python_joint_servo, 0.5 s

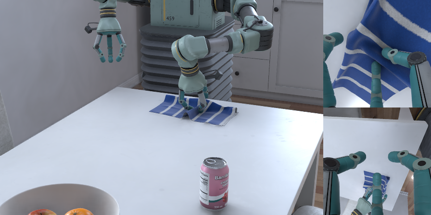R joints 107 43 -103 127 -118 84 91, 446 -138 144, 25 16 -95, -85 51 -14, 45, tips 0 -31 147, 26 15 146, -26 15 147. L joints 77 33 -83 80 -135 130 55, 493 222 17, -34 5 -94, 56 82 -16, 56, tips 0 18 145, 60 -35 146, -16 -12 146. Torso joints 250. Camera 2134 827 657, -86 -39 -34, -41 91 -1
right.servo_j([1.876, 0.754, -1.795, 2.221, -2.067, 1.464, 1.585])
right.gripper.move(0.045)
right.move_thumb(0.000, -0.031, 0.147)
right.move_index(0.026, 0.015, 0.146)
right.move_middle(-0.026, 0.015, 0.147)
left.servo_j([1.346, 0.578, -1.448, 1.391, -2.359, 2.268, 0.954])
left.gripper.move(0.056)
left.move_thumb(0.000, 0.018, 0.145)
left.move_index(0.060, -0.035, 0.146)
left.move_middle(-0.016, -0.012, 0.146)
torso.move(0.250)

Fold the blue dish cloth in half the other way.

right.servo_j([1.876, 0.753, -1.795, 2.220, -2.066, 1.465, 1.585])
right.move_index(0.027, 0.015, 0.147)
right.move_middle(-0.026, 0.015, 0.146)
left.servo_j([1.342, 0.568, -1.455, 1.364, -2.358, 2.261, 0.940])
left.gripper.move(0.040)
left.move_thumb(0.000, 0.012, 0.146)
left.move_index(0.051, -0.029, 0.146)
left.move_middle(-0.010, -0.006, 0.146)
